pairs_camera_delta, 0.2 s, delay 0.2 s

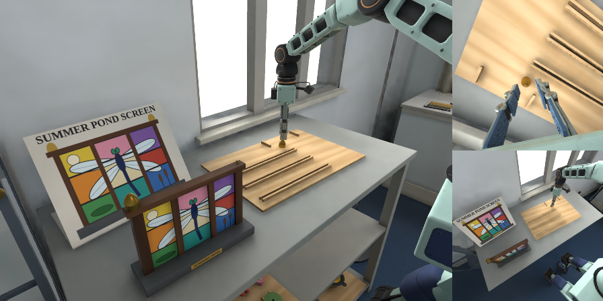R 215 -71 1070, 4 89 44, -14 45 -88, 40. Base. Camera 504, -3 -89 -46

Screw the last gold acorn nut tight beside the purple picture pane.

position x=-1 y=+6 z=+4 rotation rx=+0.5 ry=+0.0 rz=-0.1 | base forward=+0 left=+0 turn_left=+0.0
